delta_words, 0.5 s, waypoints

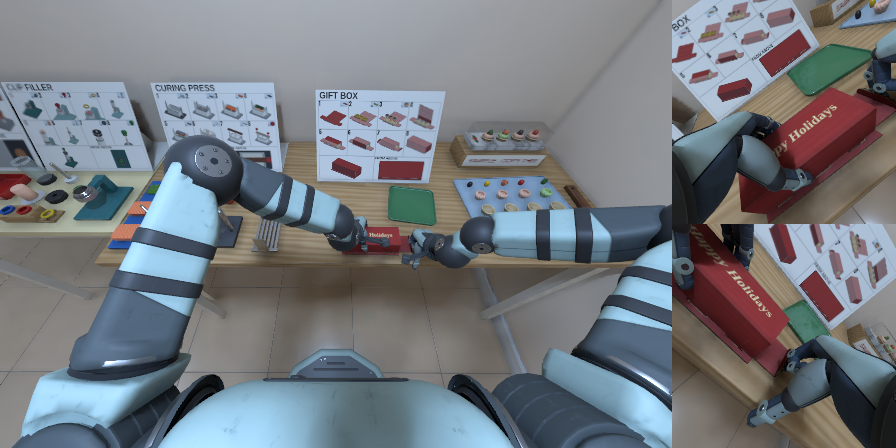R 226 591 322, -6 100 0, 5 0 100, 47, tips 13 -10 103, 17 35 54, 6 63 106, -9 32 49. L 86 576 356, 31 95 -1, -5 0 -100, 58, tips 13 -5 104, 18 -76 105, 3 -76 105, -11 -76 103. Base. Head 0 54. Camera 606, 0 81 58, 100 0 0

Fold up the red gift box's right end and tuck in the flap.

R right 2 down 2 tipaway 1 tipleft 7 close 1t500500500i500500500m494501498r500500500 L right 0 tipaway 0 close 15t503457489i499527496m500513498r501506500
